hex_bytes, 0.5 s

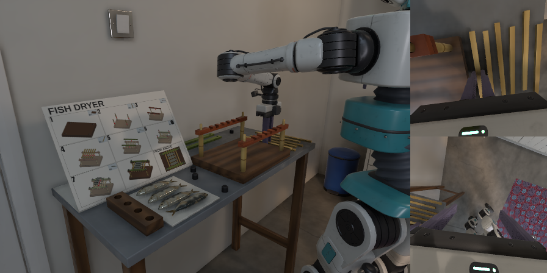R 733 149 1107, 0 100 0, 82 0 -57, 128. L 268 381 1116, 0 100 1, 68 -1 73, 14. Base. Camera 412, 0 31 95, 100 0 0

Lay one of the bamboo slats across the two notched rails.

8008008008008008000008046FF2A57BA7E2802FF9800800800
